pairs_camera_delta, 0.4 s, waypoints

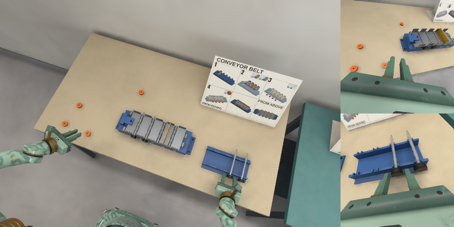R 288 320 1156, 27 -43 86, 94 31 -13, 42. L -433 92 1088, 50 -31 81, 76 60 -24, 15. Base. Camera 1219, 0 -38 -93

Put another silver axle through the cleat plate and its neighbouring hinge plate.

R: position x=+0 y=+0 z=+1 rotation rx=+0.0 ry=+0.1 rz=+0.3 grip=-41 | L: position x=+0 y=+0 z=+0 | base forward=+0 left=+0 turn_left=+0.0
